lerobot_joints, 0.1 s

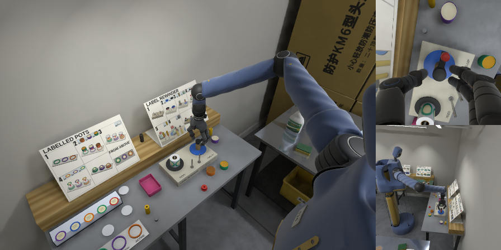R joints 101 64 -123 95 -67 1 -50, 707 -584 139, 0 -2 -100, -98 17 -1, 48, tips 0 -36 177, 15 34 178, -15 35 179. Torso joints 837. Base. Camera 279 354 1155, 35 -67 -66, -88 -47 0
{"j1.pos": 100.8, "j2.pos": 64.1, "j3.pos": -123.3, "j4.pos": 95.3, "j5.pos": -66.6, "j6.pos": 0.9, "j7.pos": -49.6, "grip.pos": 32, "thumb_x.pos": 0.0, "thumb_y.pos": -36.1, "thumb_z.pos": 177.1, "index_x.pos": 15.2, "index_y.pos": 34.3, "index_z.pos": 178.4, "middle_x.pos": -15.2, "middle_y.pos": 34.8, "middle_z.pos": 178.7, "t1.pos": 836.8, "forward.pos": 0.0, "left.pos": 0.0, "turn_left.pos": 0.0}

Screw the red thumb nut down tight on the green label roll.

{"j1.pos": 102.2, "j2.pos": 64.6, "j3.pos": -122.7, "j4.pos": 96.2, "j5.pos": -68.5, "j6.pos": 1.3, "j7.pos": -49.6, "grip.pos": 32, "thumb_x.pos": 0.0, "thumb_y.pos": -36.3, "thumb_z.pos": 177.0, "index_x.pos": 15.2, "index_y.pos": 34.6, "index_z.pos": 178.3, "middle_x.pos": -15.2, "middle_y.pos": 35.4, "middle_z.pos": 178.6, "t1.pos": 836.9, "forward.pos": 0.0, "left.pos": 0.0, "turn_left.pos": 0.0}
